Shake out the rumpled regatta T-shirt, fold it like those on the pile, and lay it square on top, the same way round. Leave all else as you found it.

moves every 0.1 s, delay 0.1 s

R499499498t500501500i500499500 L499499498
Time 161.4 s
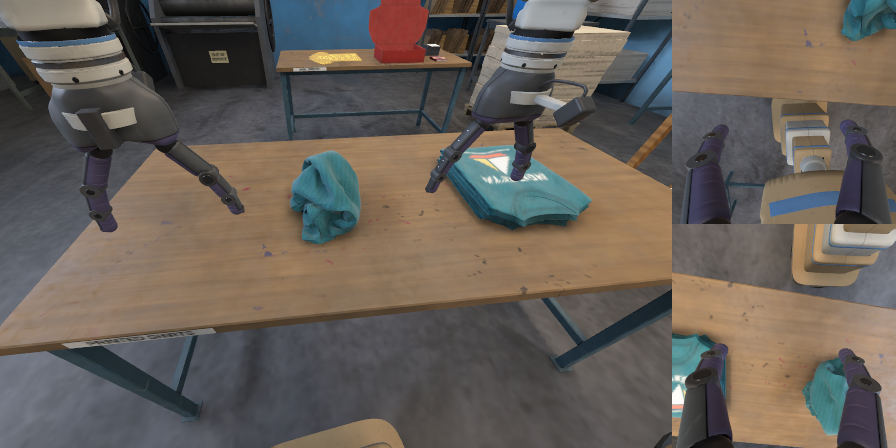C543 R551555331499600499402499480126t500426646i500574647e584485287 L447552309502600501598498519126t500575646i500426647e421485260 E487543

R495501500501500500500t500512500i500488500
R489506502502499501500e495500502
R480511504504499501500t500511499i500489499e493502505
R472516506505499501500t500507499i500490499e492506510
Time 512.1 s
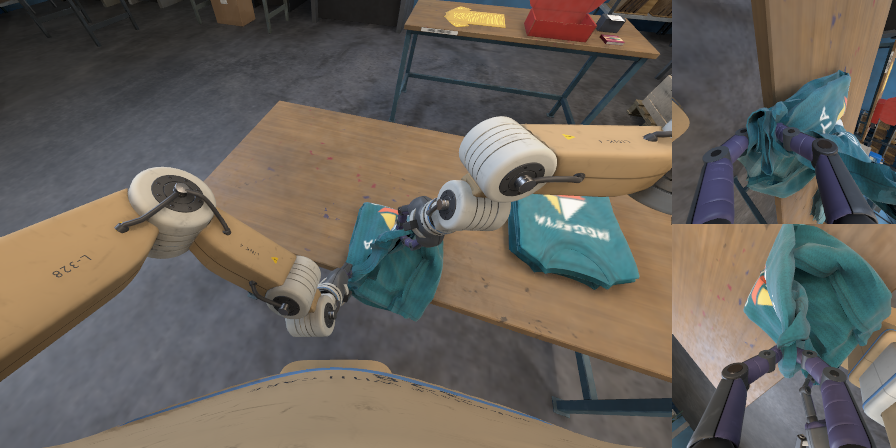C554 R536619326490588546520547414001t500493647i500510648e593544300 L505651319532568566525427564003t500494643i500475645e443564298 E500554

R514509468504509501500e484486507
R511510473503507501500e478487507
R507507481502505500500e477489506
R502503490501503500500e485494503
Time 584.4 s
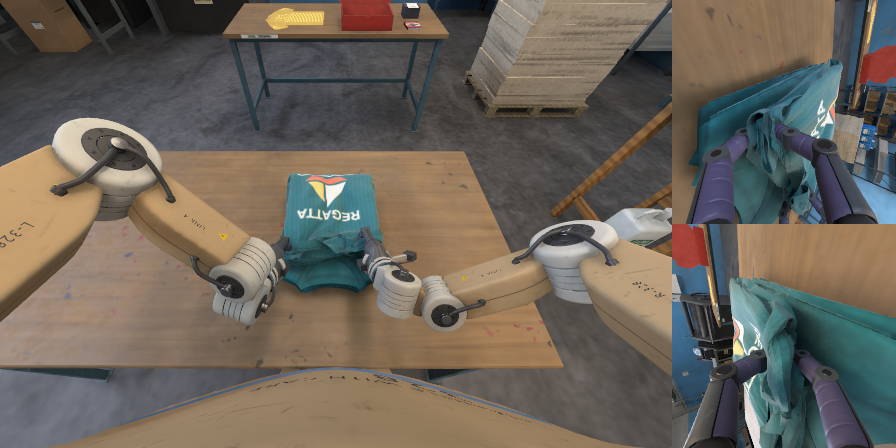C554 R515642337484558580510582443002t500484646i500503647e583580289 L467637331514559579514420558003t500494642i500475645e430551304 E500554

R500492499t500509495i500491492 Lt500508500i500516496
R500491499t500494499i500516498 Lt500526503i500502500
R500492498t500489500i500523499 L500498499t500530503i500496501
R500494497t500487501i500524500 L500497498t500529502i500491502
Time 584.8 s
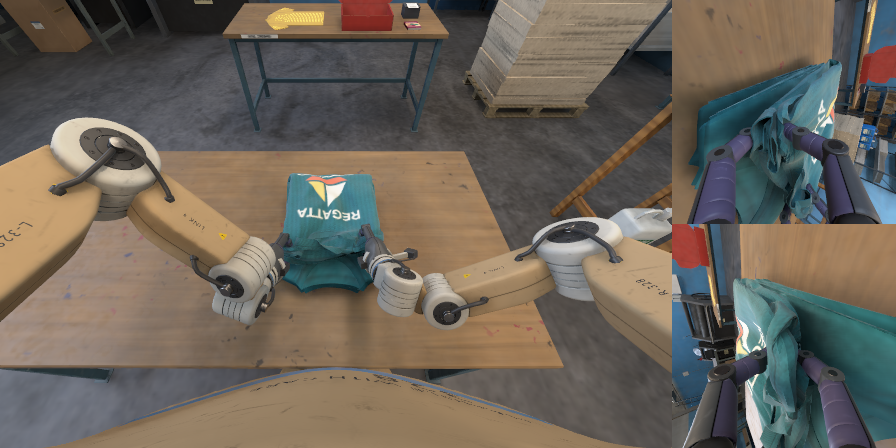C554 R515639337484558580510582443017t500480645i500513645e583578290 L467637331514559579514420558021t500516645i500478645e430551304 E500554

R501495495t500492501i500515501 L500497496t500515501i500493502
R501496491t500498500i500505500 L499498492t500505500i500498500
R501497486 L498498488499500500500t500499500
R503498481498500500500t500501500i500499500 L498497483498500500500t500498500e475524494
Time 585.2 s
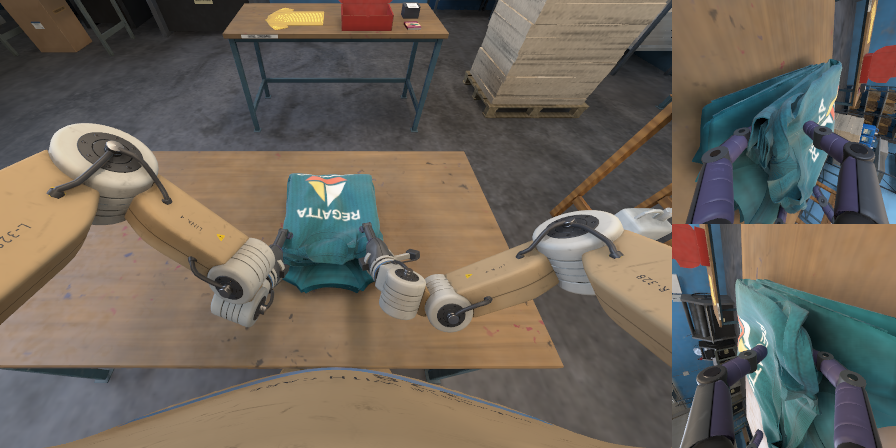C554 R515638334484558580510582443038t500473646i500527646e582576292 L467636329514560579514420559041t500530646i500472646e426554303 E500554

R504497476497500500500 L498496478497500500500e460539486
R505495471496500500500 L497494474496500499500e449554471
R504493469495500499500 L495492474495500499500e448559457
R505490470495501499500 L494489477496500500500e455555447
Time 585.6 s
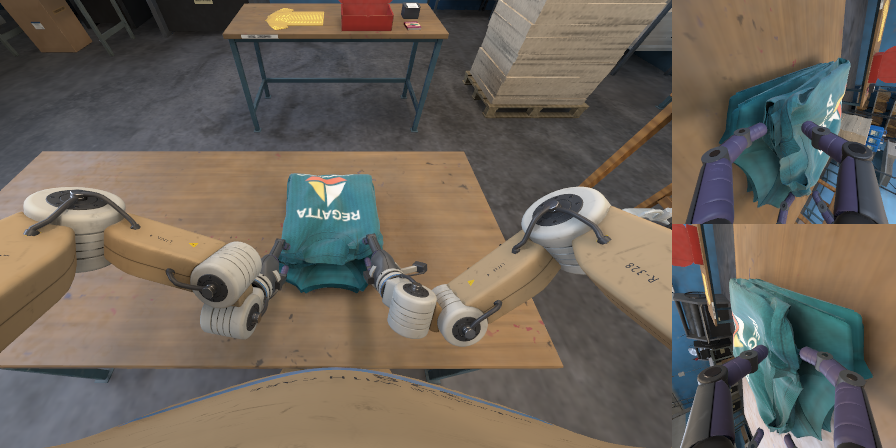C554 R517637324484562577510578439036t500473646i500526646e576568297 L466635320514565574513424564040t500529646i500472646e407575291 E500554

R506485471495501500500e492476511 L495485479497500500500e462548441
R506481477495500500500e511484505 L497480484497501500500e474541439
R506480484495500500500e522495499 L498478490497501500500e487535441
R505486491e518501497 L498483495e495521461
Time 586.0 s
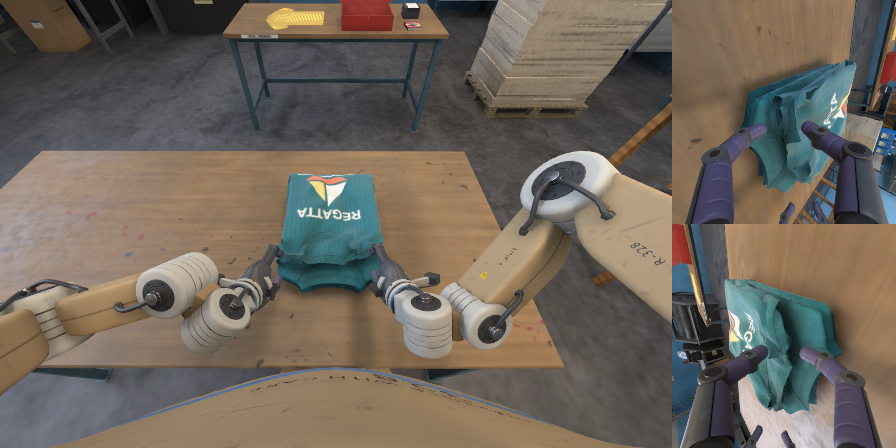C554 R520631315484567572510574433036t500473646i500526646e576560301 L464630314514571569514429569040t500529646i500472646e396594265 E500554

Le499506488
hold
R500499499
R500499498
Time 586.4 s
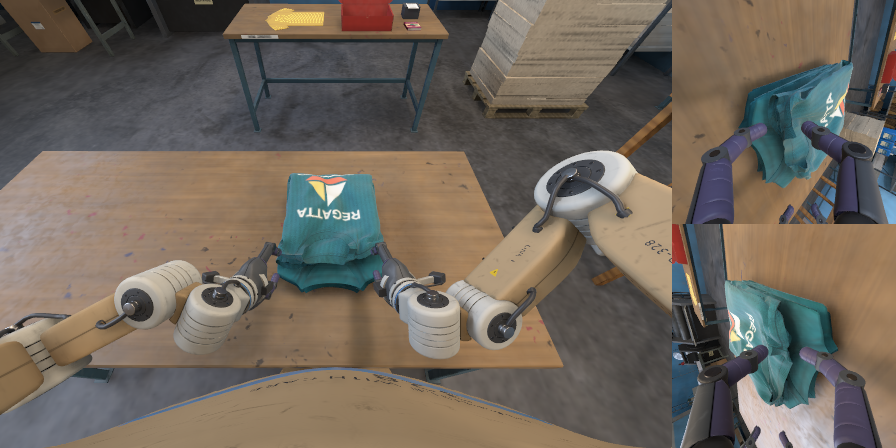C554 R520629314484568571510573432036t500473646i500526646e578560301 L463628314514570570514429569040t500529646i500472646e395596262 E500554

hold
hold
hold
R501499499 L501499500
R502499499
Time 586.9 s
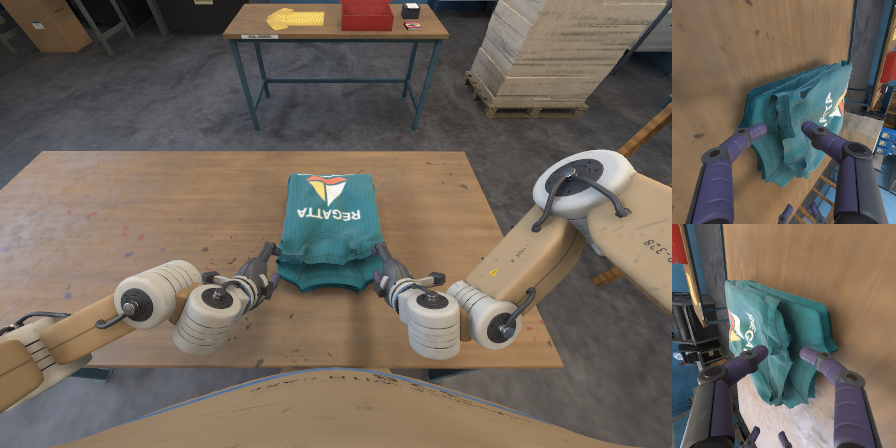C554 R520629314484568571510573433036t500473646i500526646e578560301 L463628314514570570514429569040t500529646i500472646e395596262 E500554

hold
R501499498
hold
hold
R495498499497499499500t500502500i500498500 L508495502498500500500t500498500i500503500
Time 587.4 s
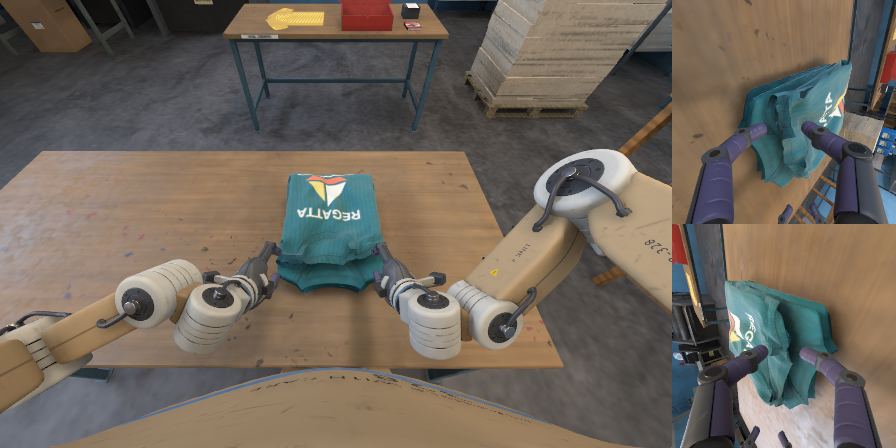C554 R520630314484568571510573433036t500473646i500526646e578559301 L463628314514570570514429569040t500529646i500472646e395596262 E500554

R493497503494499498500t500508498i500490498 L511493506495499501500t500490497i500515496
R495497509492499497500t500503499i500496499 L510493509491498503500t500497499i500505499
R495497514491498497500t500508498i500488497e517569448 L509493511489498504500t500488497i500517495
R497498514490498496500t500497501i500503501e498559451 L510495511488497504500t500499501i500501501
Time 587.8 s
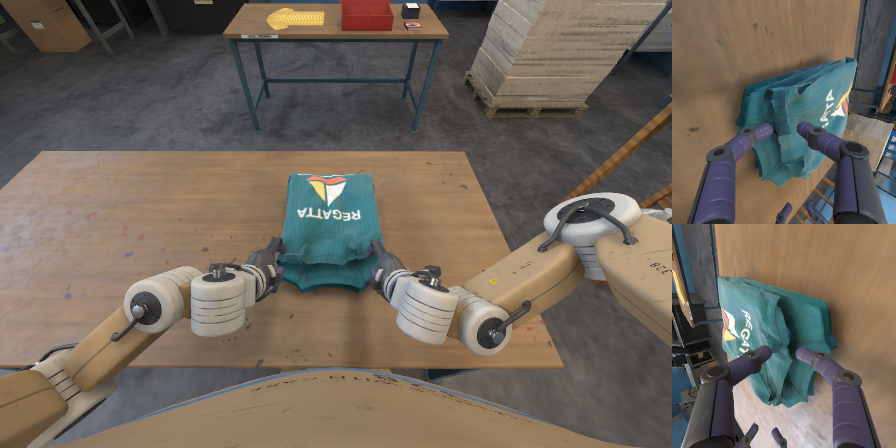C554 R517629316486576564513565425025t500478645i500520645e587583286 L467627317512577562515437576025t500523644i500481644e415608246 E500554

R497499513490499496500e484542463 L510497512489497504500t500493499i500510498
R496499512492499496500i500507502e480526476 L508498512490498503500t500507502i500490503
R496500510494499497500e480518483 L506499510491499502500t500506502i500490503
R497504508496500498500e483515484 L505503507493499502500
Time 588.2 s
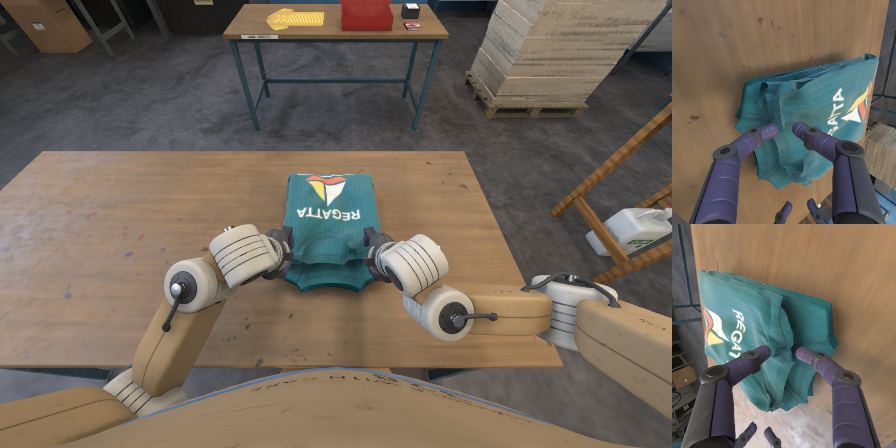C554 R516629321489585552518553417030t500476646i500523646e580596274 L471626322507587549515450586020t500520645i500484645e434608249 E500554

R497510507497500499500e483515481 L504508507495500501500
R497515507498500500500e482516477 L503513506496500501500
R496519507498500500500e482516474 L502517505496500501500
R497518505498500499500e485513477 L501516504497500500500
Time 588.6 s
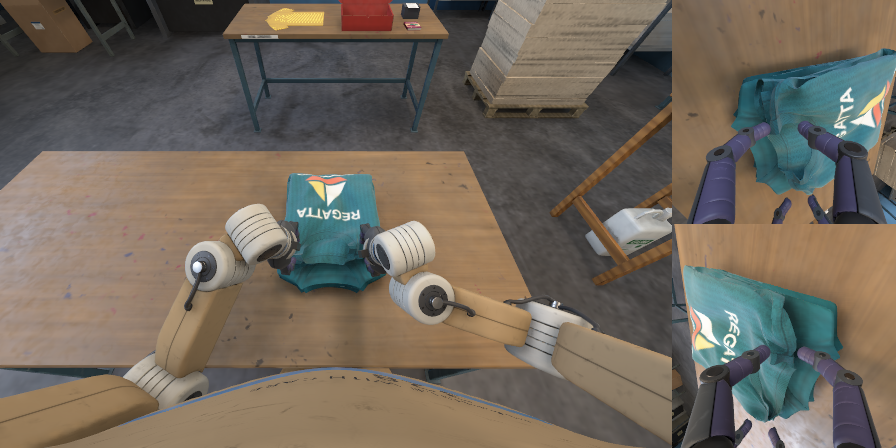C554 R515635325490588547519548414031t500476646i500524646e572603265 L472631325505591542516458589031t500524646i500476647e436607253 E500554

R499515502 L500512503498500500500
R500507500500500500500 L499506501
hold
hold
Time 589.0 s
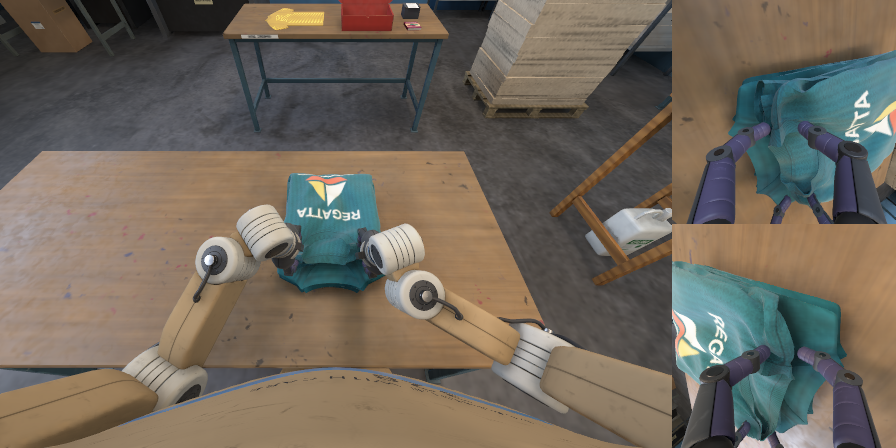C554 R515640326490589545520546413031t500476646i500524646e570605260 L472636326504592539516460590031t500524646i500476647e435607253 E500554

R500499499
Rt500504500i500496500 Lt500495500i500505500
hold
Rt500504500i500496500 Lt500495500i500505500
Rt500504500i500496500 Lt500495500i500506500
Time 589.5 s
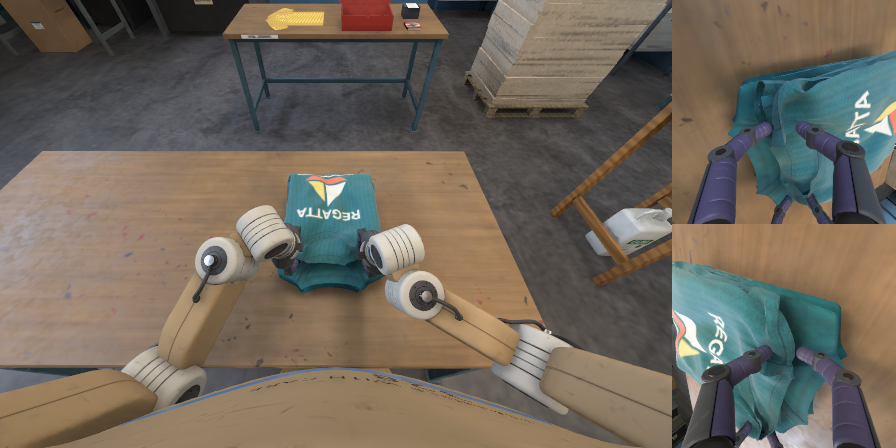C554 R515640326490589545520546414025t500479646i500521646e570605260 L472636326505592539516460590024t500520646i500480647e435607253 E500554

Rt500504500i500496500 Lt500495500i500505500
Rt500504500i500496500 Lt500495500i500506500
Rt500504500i500496500 Lt500495500i500506500
Rt500504500i500496500 Lt500495500i500506500
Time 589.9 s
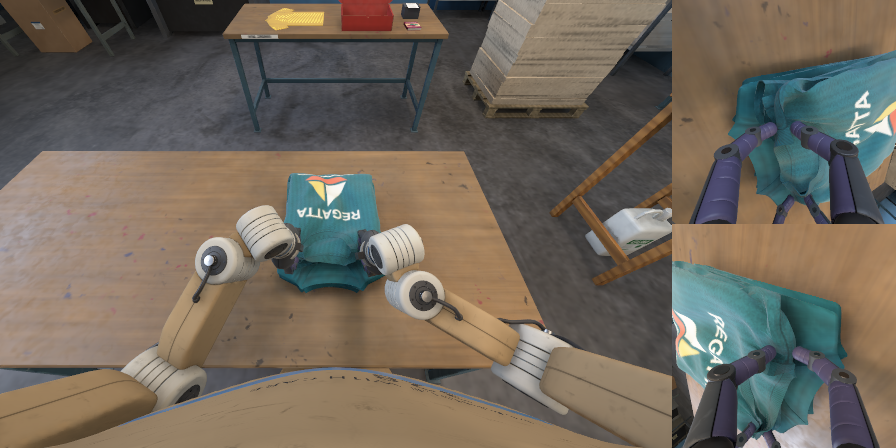C554 R515640326490589545520546414016t500484646i500517646e570605260 L472636326505592539516460590012t500514646i500486647e435607253 E500554

Rt500504500i500496500 Lt500495500i500506500
Rt500504500i500496500 Lt500495500i500506500
Rt500504500i500496500 Lt500495500i500506500
Rt500504500i500496500 Lt500495500i500507499
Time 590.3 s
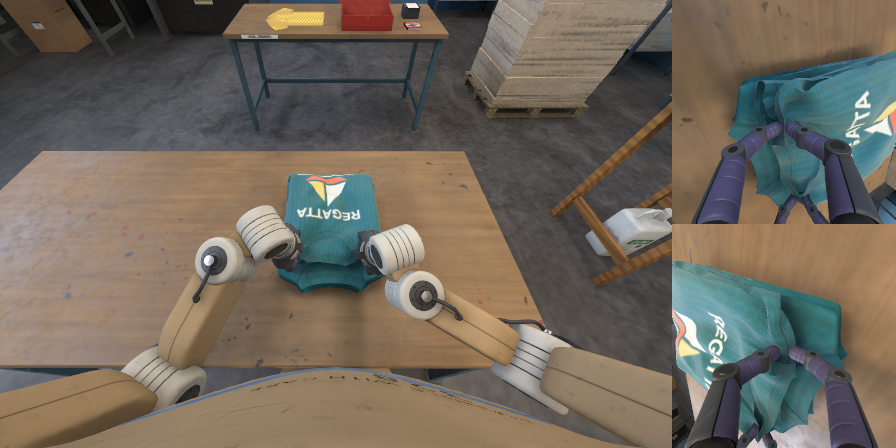C554 R515640326490589545520546414007t500488646i500512646e570605260 L472636326505592539516460590001t500509647i500491648e435607253 E500554

Rt500504500i500495500 Lt500493499i500508499
Rt500504500i500495500 Lt500496499i500506498
Rt500504500i500495500 Lt500486493i500520490
Rt500505500i500495500 Lt500477487i500533480
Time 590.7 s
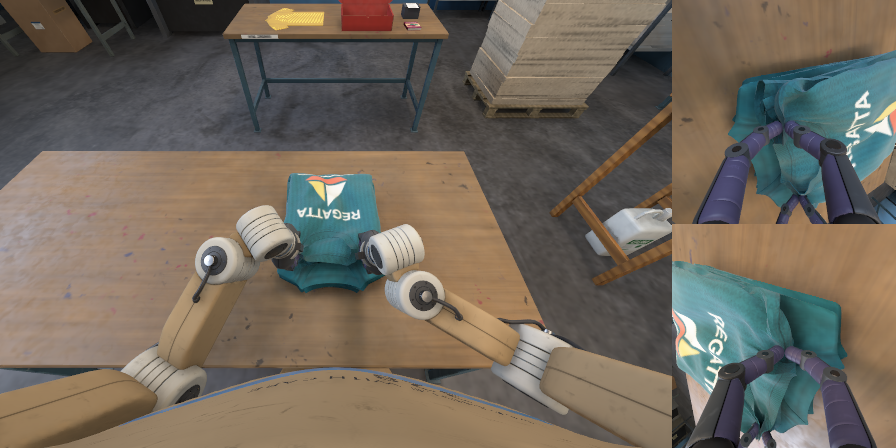C554 R515640326490589545520546414000t500493646i500508647e570605260 L472636326505592539516460590001t500509648i500491649e435607253 E500554

Rt500505500i500494500 Lt500471483i500540473
Rt500505499i500493499
Rt500506497i500490495
Rt500516491i500475486
Rt500524485i500464476
Rt500526484i500462474
hold
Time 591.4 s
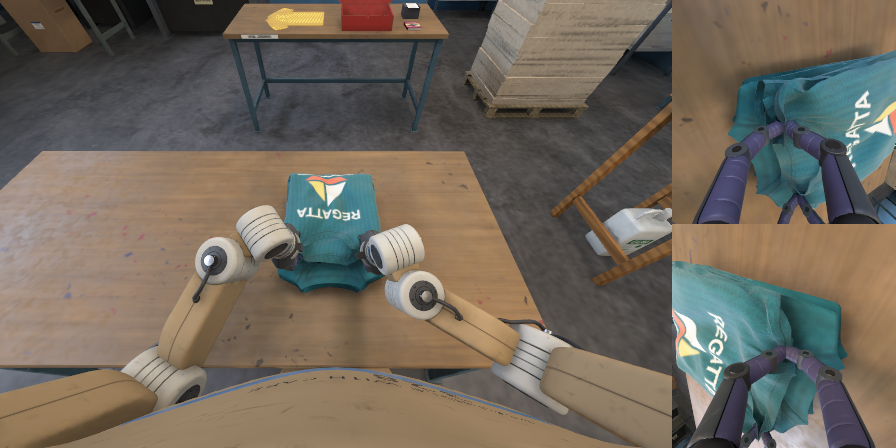C554 R515640326490589545520546414000t500497646i500506648e570605260 L472636326505592539516460590000t500507647i500492648e435607253 E500554

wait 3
R499498500
hold
hold
R500498499
hold
hold
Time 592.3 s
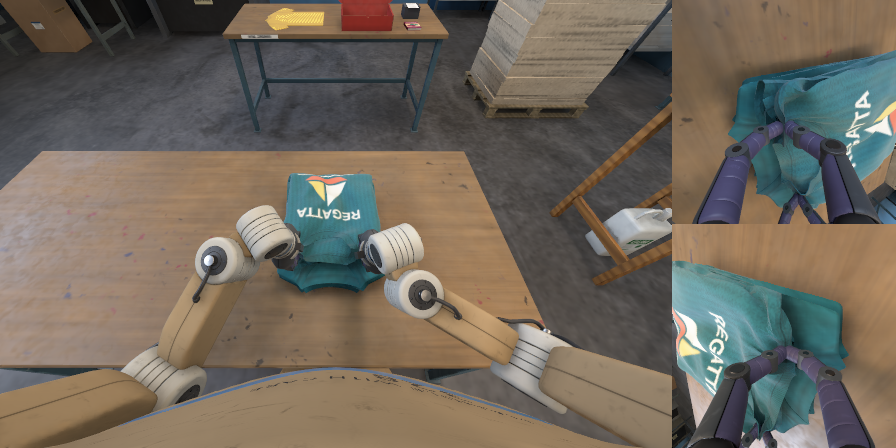C554 R514640326490589545520546414000t500497646i500506648e569605261 L472636326505592539516460590000t500507647i500492648e435607253 E500554

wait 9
R500497498t500522487i500465477
R500495497501500500500t500506494i500483489
R500494496502501501500t500487499i500508497
R500494496503500501500t500480500i500519499
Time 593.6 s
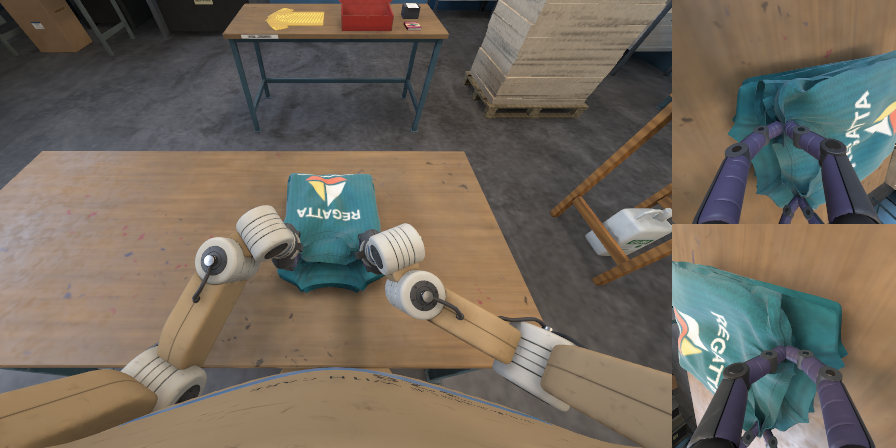C554 R514638326490588546519548414000t500493645i500506646e571604262 L472636326505592539516460590000t500507647i500492648e435607253 E500554

R500496497503500501500t500482501
R500497497503500501500t500488501e507500497
R500498498503500501500e506500496
R500499498e505501497
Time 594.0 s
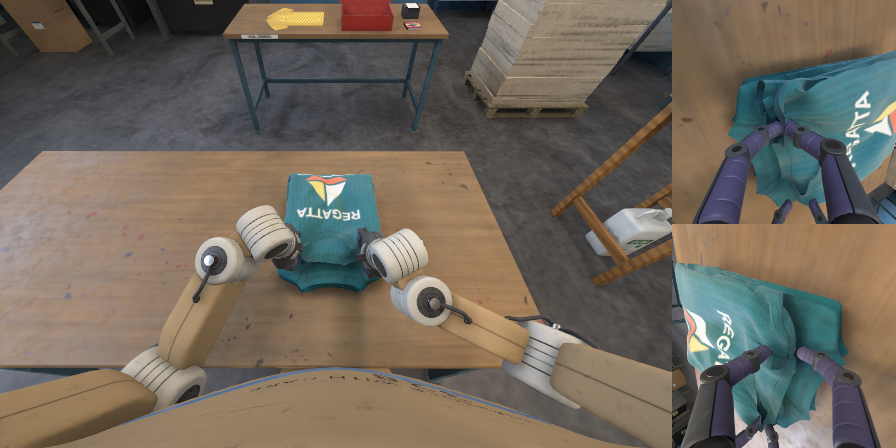C554 R514638325489586550518552416033t500475646i500524647e575604262 L472636326505592539516460590000t500507647i500492648e435607253 E500554

R499501499501500500500e501502497
R499503500
R498506501
R498508501
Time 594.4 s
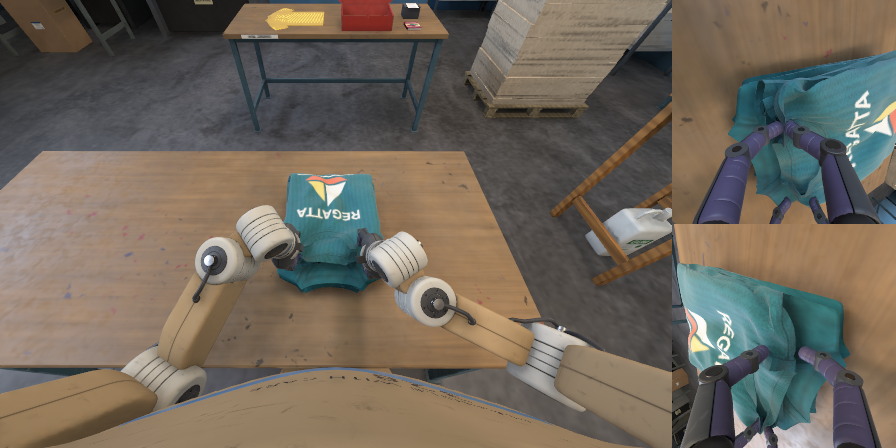C554 R514640326489585551519552417034t500474646i500525647e575604260 L472636326505592539516460590000t500507647i500492648e435607253 E500554

R498507502
R498505501
R499502500
hold
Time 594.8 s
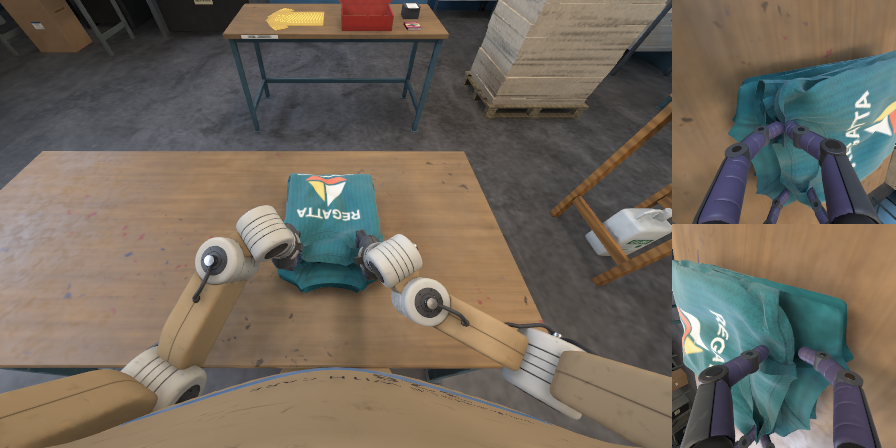C554 R513642327489585551519552417034t500474646i500524646e573605259 L472636326505592539516460590000t500507647i500492648e435607253 E500554

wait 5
Ri500502500
hold
Ri500502501
Rt500504500i500497501
R499499500t500505500i500496500
Ri500495500
R499499501t500505500i500495500
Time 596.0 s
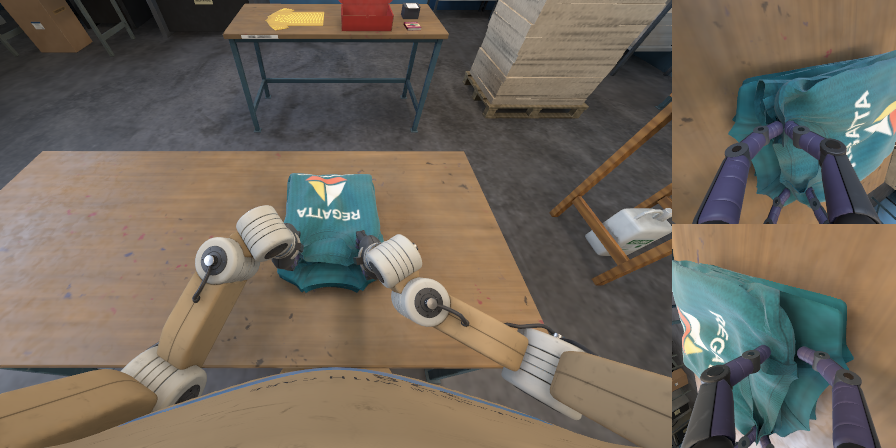C554 R513642327489585551518552417027t500478646i500522647e573605259 L472636326505592539516460590000t500507647i500492648e435607253 E500554

R500500501t500505500i500495500e501500498
Rt500505500i500495500e502500498
R500500500t500505500i500495500
Rt500505500i500495500
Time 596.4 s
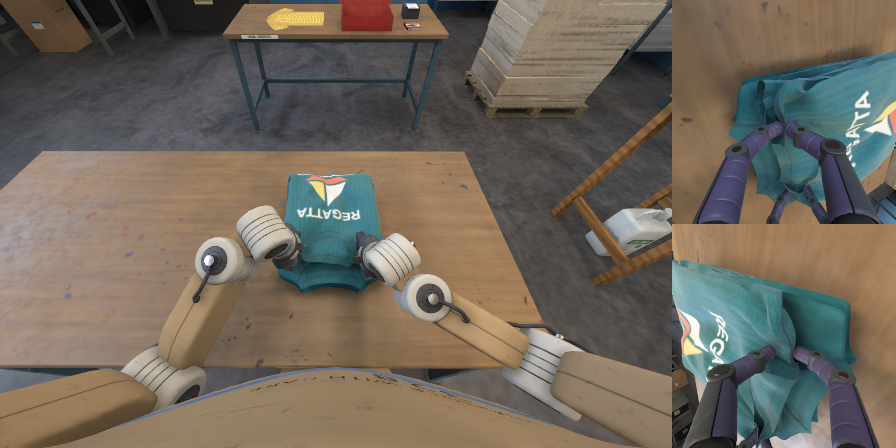C554 R513643328489585551519552417017t500483646i500517647e574605259 L472636326505592539516460590000t500507647i500492648e435607253 E500554

Rt500505500i500495500
Rt500505500i500494500
Rt500505500i500494500
Rt500506500i500494500
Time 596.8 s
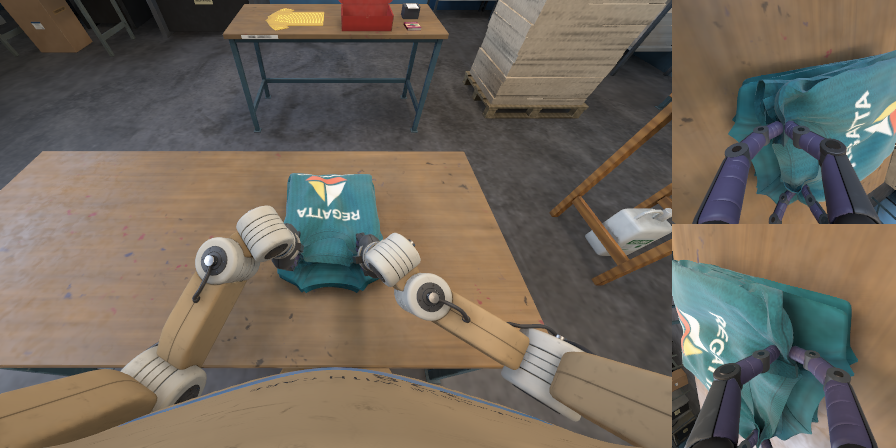C554 R513643328489585551518552417007t500488647i500512647e573605259 L472636326505592539516460590000t500507647i500492648e435607253 E500554

Rt500507499i500493499
Rt500507499i500492499
Rt500503499i500495498
Rt500512495i500482492
Rt500521489i500469483
Rt500528483i500461474
Ri500461474
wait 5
R501495498 L500497499501500500500
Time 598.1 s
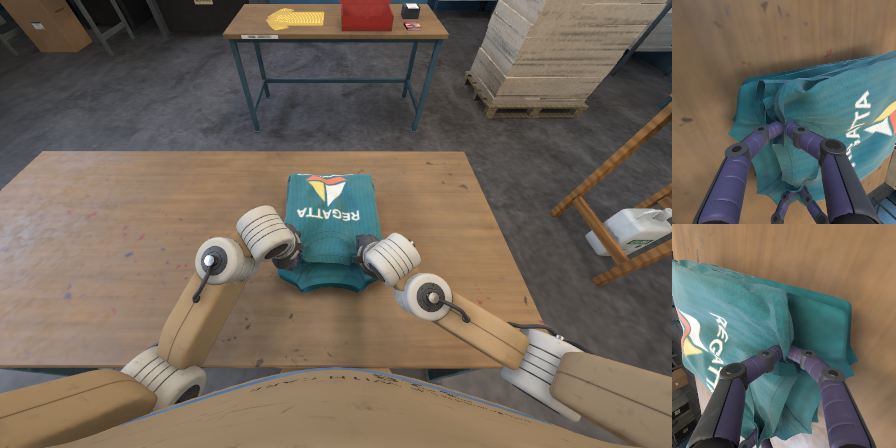C554 R513643328489585551518552417001t500492647i500509648e573605259 L472636326505592539516460590000t500507647i500492648e435607253 E500554

R501492497501500501500 L501494499502500500500
R502489497502500501500 L500492498503500499500
R502487496503500501500 L500492496504500499500
R502487494503500501500 L500493495505500499500
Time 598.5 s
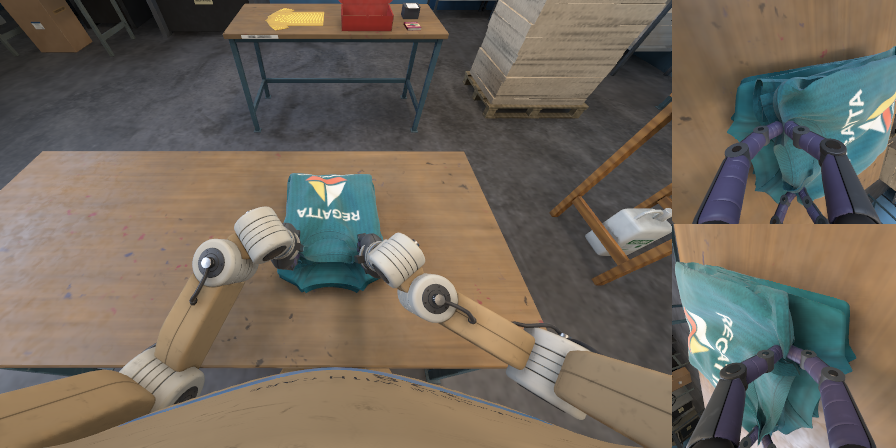C554 R514639327488584553518554418001t500492647i500509648e576604260 L473634326505590543515457589000t500507647i500492648e433607253 E500554

R501489492503500501500 L500494494505500500500
R500491491503500500500 L500495493505500499500
R501492490503500500500 L499495492506500499500
R501492488503500501500 L499495491507500499500
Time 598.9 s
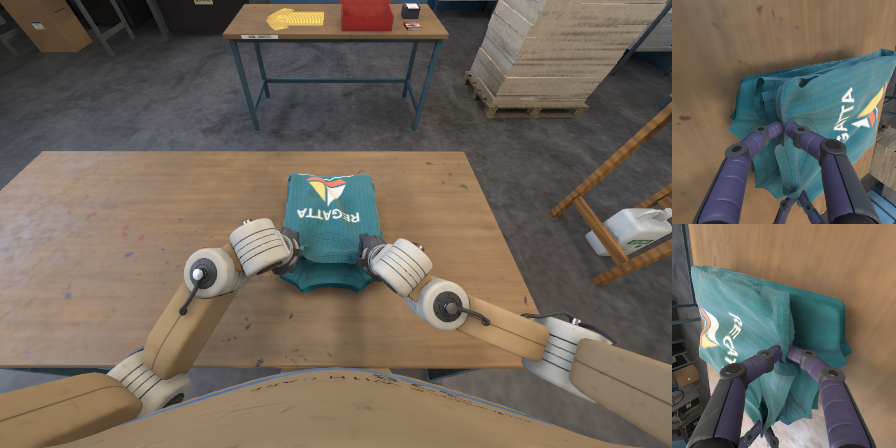C554 R514636324488581557517558421001t500492647i500509648e582601265 L472632323506586550515450585000t500507647i500492648e427608252 E500554

R501493486502499501500e514493506 L499496489506500499500
R502495487e511494505 L499498489505500499500
R502496489501500500500e508495505 L499499491504500499500
Re505497503 L500499495
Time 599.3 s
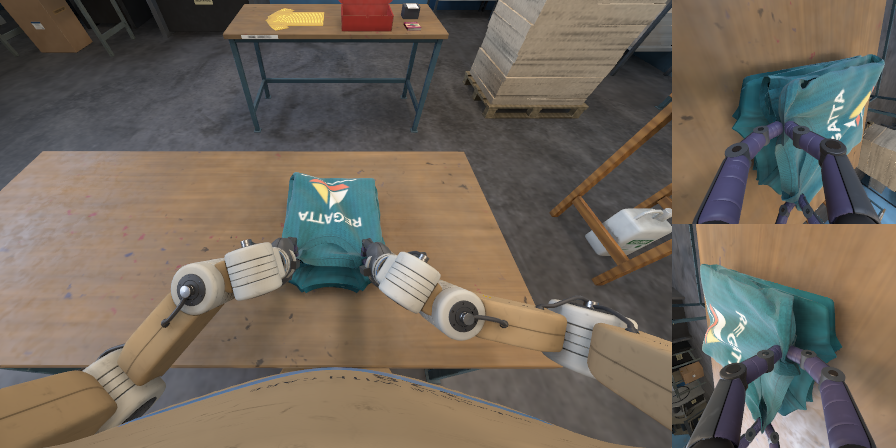C554 R515634320487580559517561422001t500491647i500509648e588597269 L472631320507582557514443581000t500507647i500492648e418607253 E500554

hold
R500499498
hold
hold
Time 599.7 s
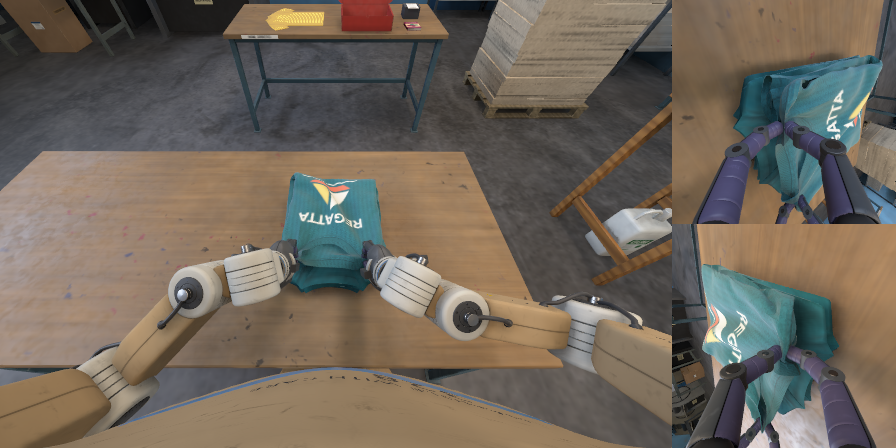C554 R515634319487579559517561422001t500491647i500509648e588597269 L472631320507582557514442581000t500507647i500492648e417607253 E500554

hold
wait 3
R500500498501500500500 L499499496501501500500
R499501497 L498500494502501500500
R499501497502500501500 L498501491504500500500
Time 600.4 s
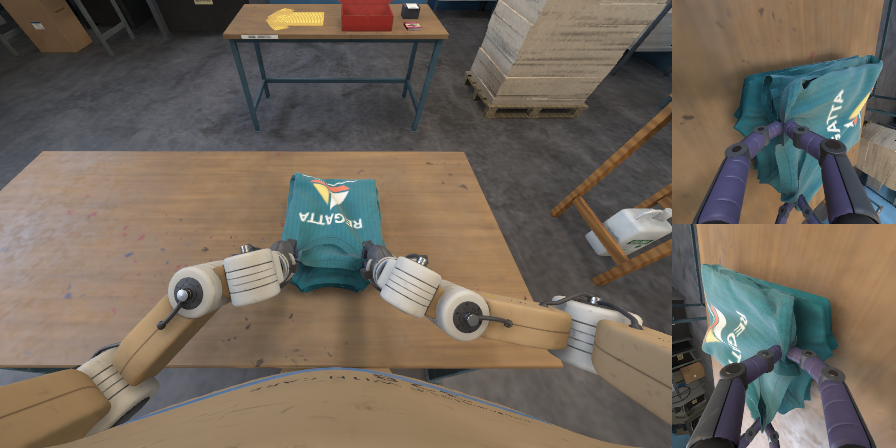C554 R515634319487579560517561423001t500491647i500509648e589596270 L472631319508581558515442580000t500507647i500492648e415606253 E500554

R498502496503500501500 L497503489504500499500
R497502496503500501500 L498504489504501499500
R497503496502500500500 L498505490504501499500
R498505495502499500500 L499506492504500499500
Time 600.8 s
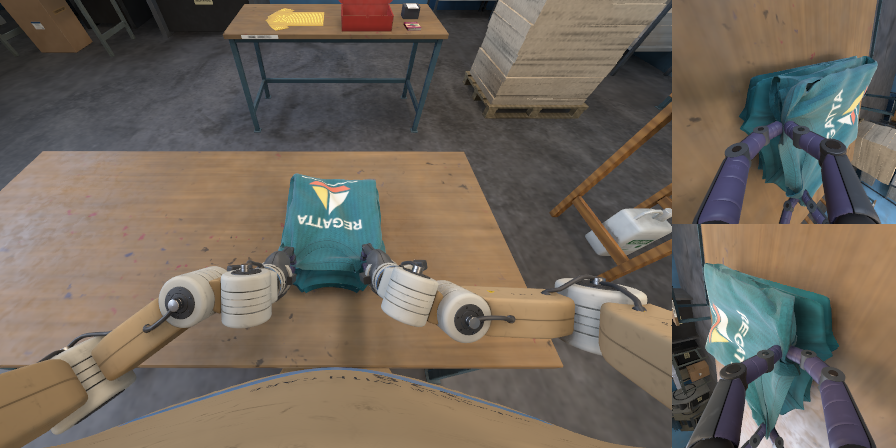C554 R514635318486577563516564425001t500491647i500509648e590591277 L471632315509577563514437576000t500507647i500492648e405601260 E500554

R498506494502499501500 L499507493503500499500
R499507495502500501500 L500509493503500499500
R499507496 L499510493503500500500
R499507496501500500500 L498509495503500500500
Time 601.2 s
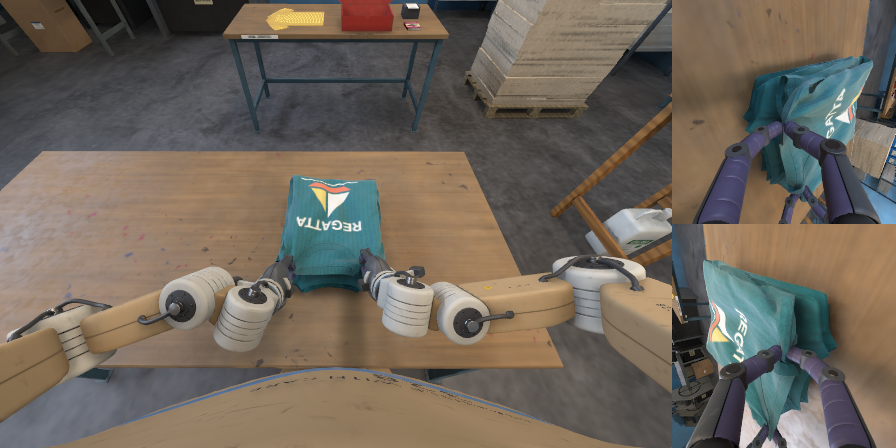C554 R514638317485574565516567427001t500491647i500509648e589585282 L471636312509573567513432572000t500507647i500492648e402593272 E500554

R500506496501500500500 L499507497
L499504498500500500500
hold
hold
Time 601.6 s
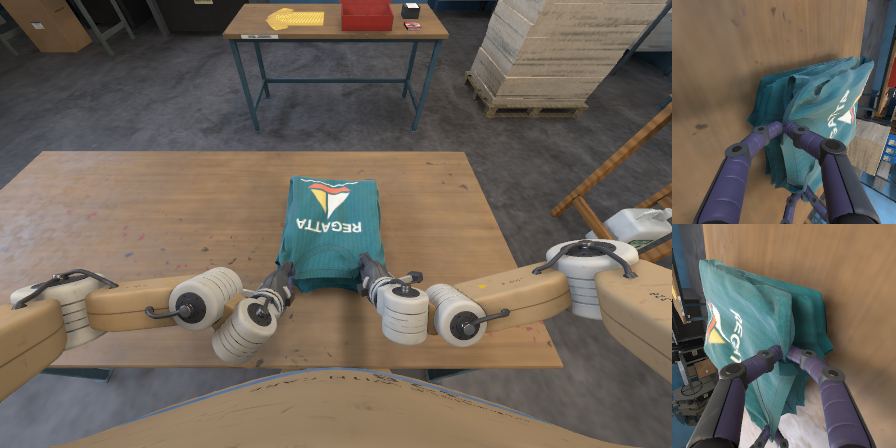C554 R514641316485574566516568428001t500491647i500509648e588583284 L470638312509572569513430570000t500507647i500492648e402590276 E500554

R500499498
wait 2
R500499498
hold
R500499498
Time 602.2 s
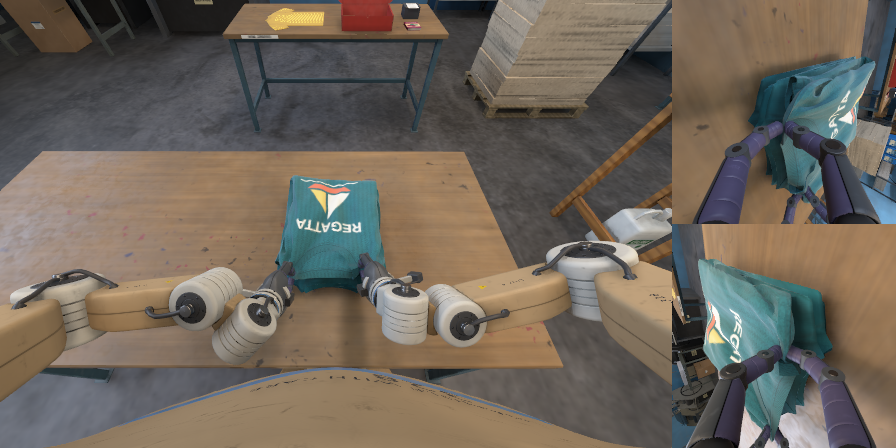C554 R514641316485574566516567428001t500491647i500509648e588584284 L470638312509572569514431571000t500507647i500492648e402590276 E500554

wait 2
R500497499t500527484i500462476 L500497500t500473484i500539474
R500495498t500518489i500473484 L500496500t500483489i500528482
R501495497t500500496i500495495 L499496499t500501496i500505494
R501496497t500487499i500512499 L499497497t500515499i500487498
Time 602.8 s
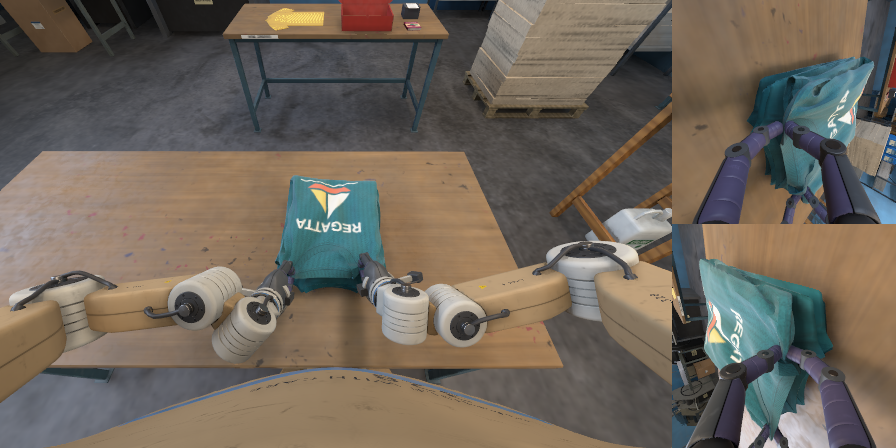C554 R514640316485574566516567428002t500491647i500509647e588583284 L470638312509572569514431571000t500508647i500492648e402591275 E500554

R500497495t500485500i500516500 L500497495t500516500i500483499
R500497491t500485501i500518501 L500497493t500516501i500482501
R502497487t500494500i500508500 L498497490t500506500i500492501
R505497484t500500499i500502500 L495496488t500501500
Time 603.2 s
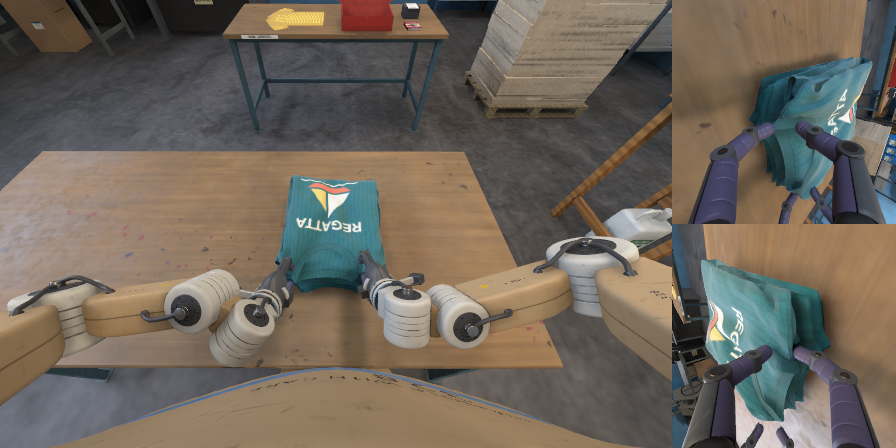C554 R514639314485574566516568428032t500475646i500524647e587581287 L470637310509572569514431571031t500525646i500477646e401592273 E500554

R510494482498500500500t500502500i500499500 L490494487498500500500t500498500
R515490483495500500500 L485491489495500500500i500501500
R523485486494500500500i500499500 L478485492494500500500
R530481490494500500500e538507475 L473479496495500500500e473508452
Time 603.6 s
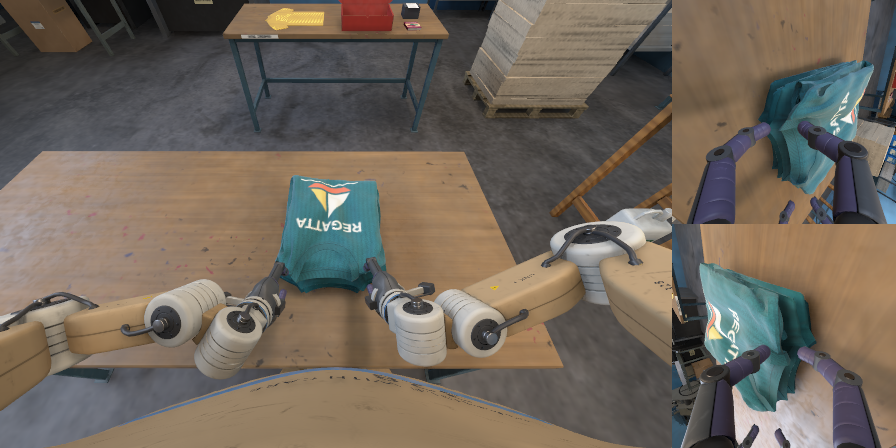C554 R518636307485577563516564425031t500476646i500524646e594580285 L465635305509575565514434574030t500524646i500477647e394596261 E500554

R535474496494500500500e539508469 L468472503495500500500e481508448
R537470501494501500500 L466469509496500500500e495511452
R532475504495501500500 L470474510496500500500e508511469
R524483505496500500500 L477481509496499501500e513509488
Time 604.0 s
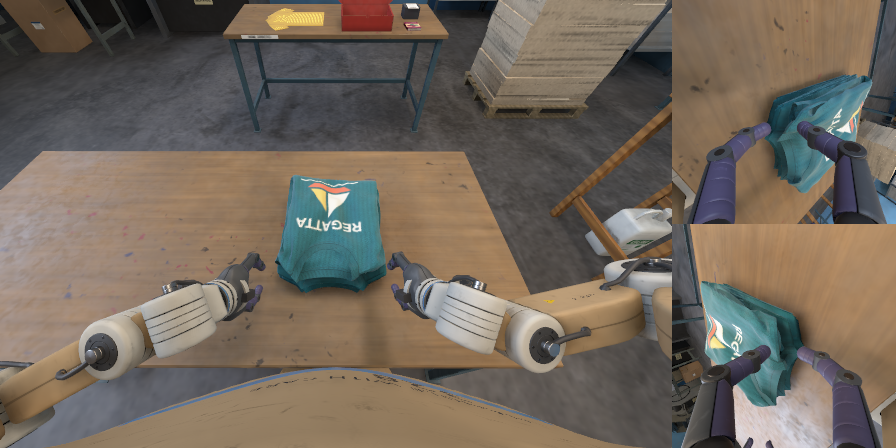C554 R532625306484582555516557419030t500476646i500523646e607583273 L452624307510581558514441580030t500524646i500477647e392601242 E500554

R512491504498500499500 L487489506498499501500e509504500
R504497502 Le501501503
hold
hold
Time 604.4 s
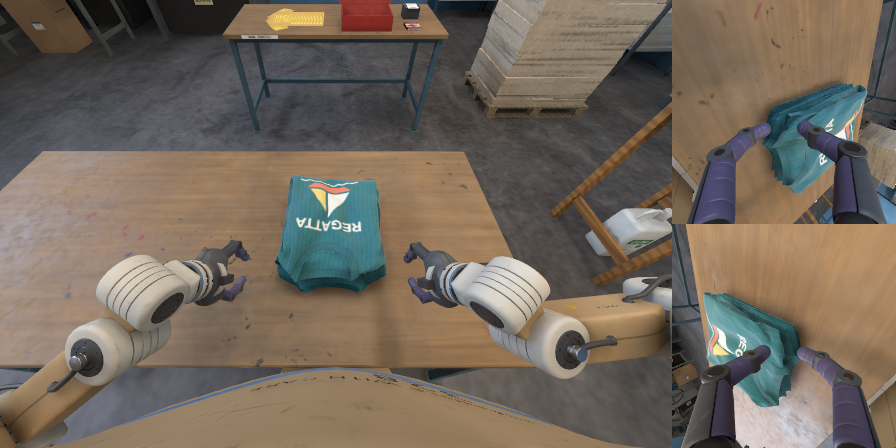C554 R537623307485584552516554418030t500476646i500523646e608584271 L447621309510583555514444582030t500524646i500477647e394602241 E500554

R500498499500500500500t500494500i500506500 Lt500506500i500494500
Rt500482500i500518500 Lt500518500i500482500
Rt500471500i500529500 Lt500529500i500471500
Rt500465500i500536500 Lt500535500i500464500
